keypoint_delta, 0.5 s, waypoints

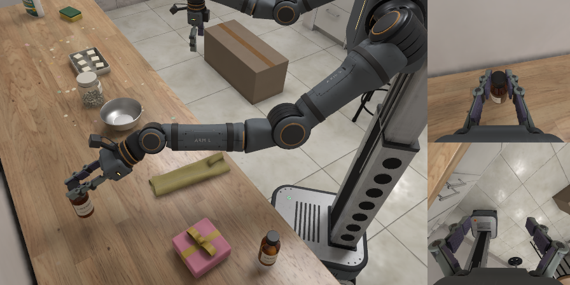R -55 753 1224, 0 100 0, 22 0 98, 106. L -330 707 502, -85 42 -33, -36 0 93, 27. Camera 1768, 1 73 68, 100 -1 0

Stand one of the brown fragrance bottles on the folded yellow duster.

R500500500500500500500500500 L669488592500499514486499528
